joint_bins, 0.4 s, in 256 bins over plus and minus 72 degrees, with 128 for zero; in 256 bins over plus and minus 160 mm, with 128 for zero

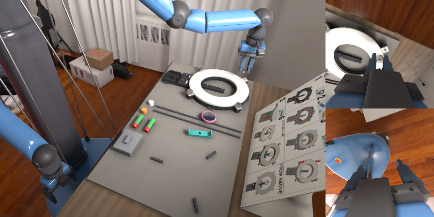R joints -2 -34 86 0 -52 2, 136 -214 553, 0 0 -100, 0 -100 0, 94. L joints 29 44 51 0 -96 77, 601 507 857, -1 0 -100, 96 27 -1, 21. Torso joints 659. Base. Camera 658 -408 1393, -32 65 -69, 88 47 3

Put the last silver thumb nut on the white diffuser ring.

128 128 128 128 128 128 255 129 137 110 129 138 133 0 128 128 128 128
